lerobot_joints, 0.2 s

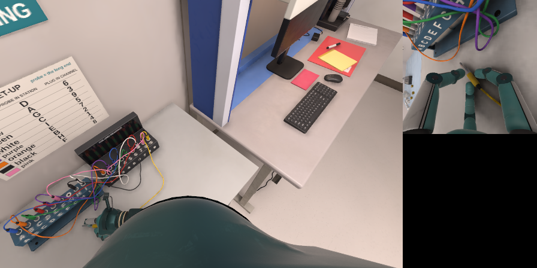R joints -40 -6 76 114 -44 59, 298 366 880, 15 76 -64, -12 -63 -77, 23, tips 0 -20 153, 17 10 152, -17 10 152. Torso joints 806. Base. Camera 99 -15 1689, 55 -11 -83, -20 -98 0
{"j1.pos": -40.1, "j2.pos": -6.3, "j3.pos": 75.8, "j4.pos": 113.8, "j5.pos": -43.5, "j6.pos": 59.0, "grip.pos": 15, "thumb_x.pos": 0.0, "thumb_y.pos": -19.8, "thumb_z.pos": 152.7, "index_x.pos": 17.0, "index_y.pos": 9.8, "index_z.pos": 152.0, "middle_x.pos": -17.0, "middle_y.pos": 9.8, "middle_z.pos": 152.1, "t1.pos": 805.8, "forward.pos": 0.0, "left.pos": 0.0, "turn_left.pos": 0.0}

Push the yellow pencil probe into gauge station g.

{"j1.pos": -40.1, "j2.pos": -6.2, "j3.pos": 75.1, "j4.pos": 114.1, "j5.pos": -43.5, "j6.pos": 58.5, "grip.pos": 4, "thumb_x.pos": 0.0, "thumb_y.pos": -12.2, "thumb_z.pos": 151.7, "index_x.pos": 10.3, "index_y.pos": 6.2, "index_z.pos": 151.5, "middle_x.pos": -10.2, "middle_y.pos": 6.2, "middle_z.pos": 151.5, "t1.pos": 805.5, "forward.pos": -0.1, "left.pos": 0.0, "turn_left.pos": 0.0}
